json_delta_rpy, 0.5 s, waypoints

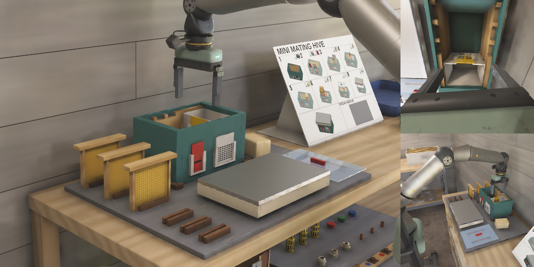R 74 -660 185, 0 0 -100, 13 -99 0, 102. Base. Camera 1129 364 554, -69 -66 -30, -70 72 3

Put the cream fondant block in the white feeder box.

{"arm": {"position": {"x": 0.0, "y": -1.1, "z": 1.3}, "rotation": {"roll": 0.3, "pitch": -0.3, "yaw": 9.0}}}
